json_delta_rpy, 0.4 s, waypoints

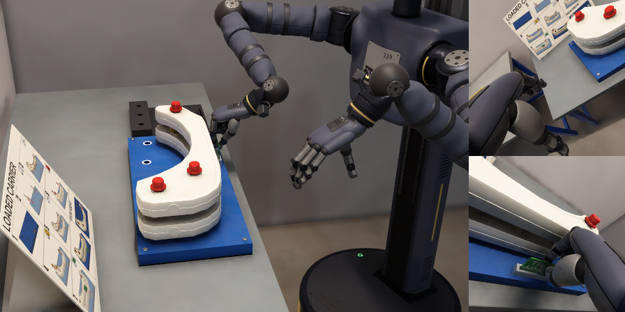R 516 -177 72, 21 -14 -97, 77 -58 25, 0, tips 14 43 124, 17 53 125, 7 45 63, -10 43 56, -22 41 51. L 578 355 257, 0 0 -100, -94 35 0, 96, tips 15 12 123, 21 -106 124, 4 -106 125, -13 -107 122, -28 -104 102. Base. Camera 1308 1228 903, -45 -76 -47, -86 51 1

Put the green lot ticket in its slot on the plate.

{"right": {"position": {"x": -1.2, "y": 0.5, "z": 10.3}, "rotation": {"roll": -0.1, "pitch": 0.1, "yaw": 0.0}, "thumb": {"thumb_x": -0.5, "thumb_y": -5.9, "thumb_z": -0.8}, "index": {"index_x": -1.0, "index_y": 5.0, "index_z": -0.7}, "middle": {"middle_x": 0.0, "middle_y": 0.0, "middle_z": -0.1}, "ring": {"ring_x": -0.2, "ring_y": 0.3, "ring_z": -0.1}, "little": {"little_x": 0.4, "little_y": 0.0, "little_z": -0.1}}, "left": {"position": {"x": 0.5, "y": 0.1, "z": -0.2}}, "base": {"forward": -0.1, "left": 0.0, "turn_left": 0.0}}
